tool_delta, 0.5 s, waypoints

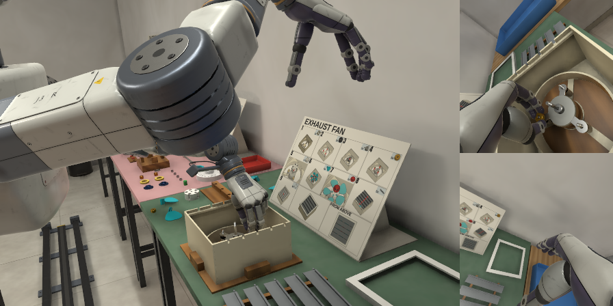R 153 86 677, 0 100 0, 98 0 17, 96, tips 15 -12 123, 21 106 124, 4 106 125, -13 107 122, -28 104 102. L 13 482 912, 10 99 3, -52 2 86, 9, tips 16 -34 123, 23 -59 125, 6 -58 125, -10 -40 58, -21 -41 53. Base. Camera 1346, -2 29 96, 100 8 0

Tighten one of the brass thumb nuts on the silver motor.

R500500500500500500500t500500500 L499498500506517617491t499489496i499508498m500507497r499498498l500499498 B500500500
